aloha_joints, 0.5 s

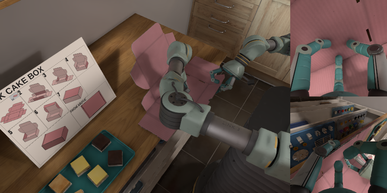R joints 42 52 -48 135 -127 75 166, 388 -91 900, 20 69 -69, 40 59 70, 12, tips 0 -5 149, 16 9 109, -16 9 108. L joints 89 13 -95 80 -122 102 127, 540 26 878, 0 0 -100, -2 100 0, 39, tips 0 28 147, 23 -14 146, -24 -13 147. Torso joints 326. Base. Camera 246 633 1686, 37 -50 -78, -80 -61 1
[1.550, 0.231, -1.654, 1.398, -2.128, 1.781, 2.209, 0.27, 0.000, 0.028, 0.147, 0.023, -0.014, 0.146, -0.024, -0.013, 0.147, 0.726, 0.904, -0.833, 2.352, -2.212, 1.308, 2.902, 0.09, 0.000, -0.005, 0.149, 0.016, 0.009, 0.109, -0.016, 0.009, 0.108, 0.326, 0.000, 0.000, 0.000]

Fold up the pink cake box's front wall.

[1.527, 0.232, -1.658, 1.400, -2.139, 1.761, 2.219, 0.31, 0.000, 0.028, 0.147, 0.026, -0.017, 0.148, -0.027, -0.015, 0.148, 0.938, 0.771, -0.894, 2.313, -2.418, 1.656, 3.026, 0.11, 0.000, 0.009, 0.141, 0.016, 0.009, 0.109, -0.017, 0.009, 0.108, 0.328, 0.000, 0.000, 0.000]
